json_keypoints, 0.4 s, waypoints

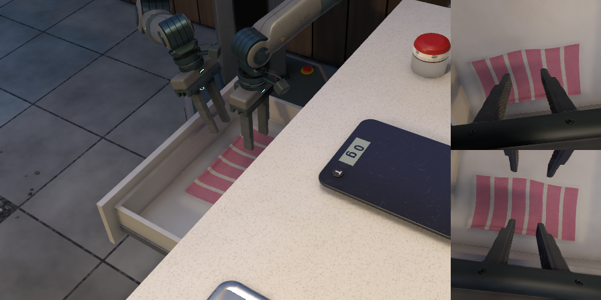R 537 -195 131, 26 26 -93, 71 -71 0, 38. L 614 -115 132, -1 -2 -100, 71 -71 1, 53. Camera 1648 -267 1076, -73 5 -68, 16 98 -9
{"right": {"points": [505.7, -226.6, 243.0, 516.6, -174.9, 131.4, 557.4, -215.9, 131.4]}, "left": {"points": [615.6, -112.6, 252.1, 640.2, -140.5, 132.3, 588.5, -89.0, 131.9]}}

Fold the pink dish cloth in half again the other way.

{"right": {"points": [504.1, -229.5, 127.1, 515.8, -175.6, 16.6, 557.2, -216.0, 16.5]}, "left": {"points": [609.1, -110.0, 133.0, 633.8, -137.4, 13.1, 581.6, -86.3, 13.0]}}
